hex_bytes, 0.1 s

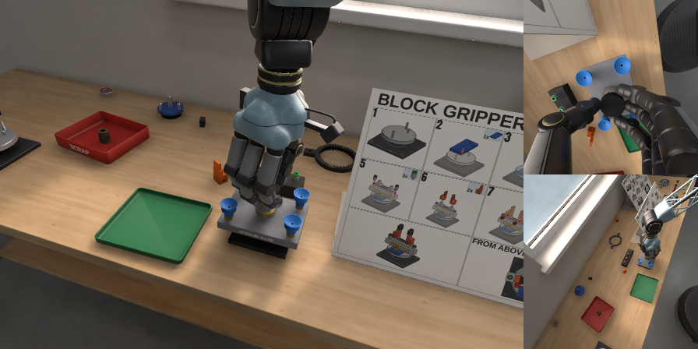R 33 351 429, -1 100 0, -62 0 -78, 38, tips 0 -28 176, 30 17 175, 0 33 179, -30 17 175. Camera 473, 4 61 79, 100 -6 0

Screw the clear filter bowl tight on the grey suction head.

8047F87FF8037FDA45D92800800800800800800800800800800800800
